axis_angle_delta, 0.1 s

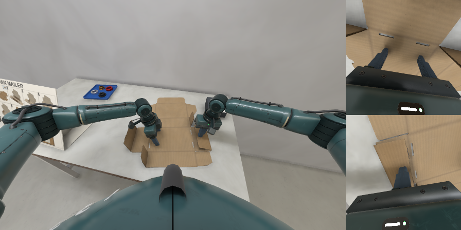R 461 -144 36, -1 18 -98, -1 98 18, 0. L 463 81 16, 0 -20 -98, 100 1 0, 79. Base. Head 0 45. Camera 108 0 529, 71 0 -70, 0 -100 0

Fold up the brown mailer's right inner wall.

right position: 0.2 -2.5 2.4; rotation: -0.11 0.98 -0.14 0.1; gripper: 0.0
left position: 0.0 0.0 -1.6; rotation: -0.63 -0.57 0.53 0.1
base: 0.0 0.0 0.0
